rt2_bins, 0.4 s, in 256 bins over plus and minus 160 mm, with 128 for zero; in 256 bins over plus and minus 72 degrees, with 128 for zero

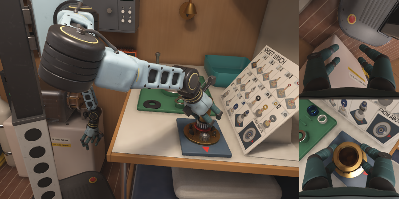R 416 -431 968, 64 10 -76, 14 -99 -1, 51, tips 19 -33 131, 19 34 131, -19 26 133, -19 -28 134. L 159 202 464, -20 2 -98, -90 -40 17, 46, tips 19 31 131, 19 -31 131, -19 -31 131, -19 31 131. Base. Camera -74 -879 1358, 45 76 -47, 87 -48 5

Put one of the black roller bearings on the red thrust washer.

0 129 129 147 128 128 127 139 128 128 128 128 128 128 128 134 128 128 122 127 128 128 128 128 128 128 149 128 128 128 128 128 128 128 128 128 128 128 128 128 128 128
